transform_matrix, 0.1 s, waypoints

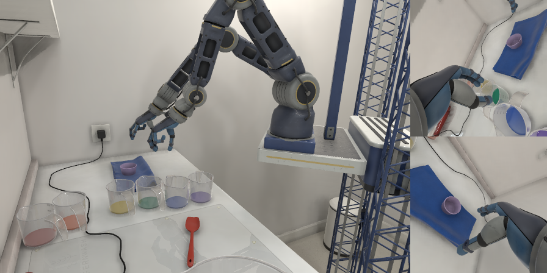R 808 105 156, 7 -9 -99, 82 58 1, 81, tips 12 -9 104, 20 88 105, 5 88 105, -8 34 55. L 611 307 192, 0 0 -100, -94 -33 -1, 33, tips 13 -17 105, 20 -62 105, 5 -62 105, -9 -34 55. Camera 189 1112 494, 31 -91 -28, -95 -32 2
right matrix: -0.570 0.818 0.075 0.808 0.812 0.575 -0.094 0.105 -0.120 0.007 -0.993 0.156; gripper: 0.081; thumb: 0.012 -0.009 0.104; index: 0.020 0.088 0.105; middle: 0.005 0.088 0.105; ring: -0.008 0.034 0.055
left matrix: 0.334 -0.943 0.005 0.611 -0.943 -0.334 0.001 0.307 0.000 -0.005 -1.000 0.192; gripper: 0.033; thumb: 0.013 -0.017 0.105; index: 0.020 -0.062 0.105; middle: 0.005 -0.062 0.105; ring: -0.009 -0.034 0.055

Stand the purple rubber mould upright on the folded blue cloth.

right matrix: -0.534 0.844 0.044 0.787 0.841 0.536 -0.072 0.055 -0.084 -0.001 -0.996 0.190; thumb: 0.013 -0.009 0.104; middle: 0.005 0.089 0.105
left matrix: 0.334 -0.943 0.005 0.611 -0.943 -0.334 0.002 0.307 0.000 -0.006 -1.000 0.192
